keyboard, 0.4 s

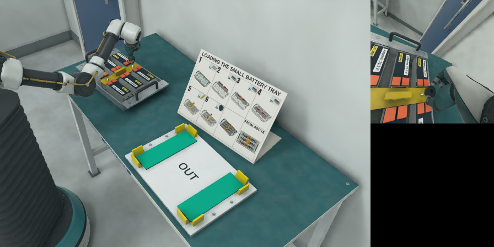R -271 998 1483, 3 100 2, -23 -1 97, 14, tips 15 27 124, 15 66 125, 6 45 62, -10 43 56, -22 42 51. Base. Camera 1104, -1 70 72, 100 1 0

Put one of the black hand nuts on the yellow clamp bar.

> d1 f9 x14
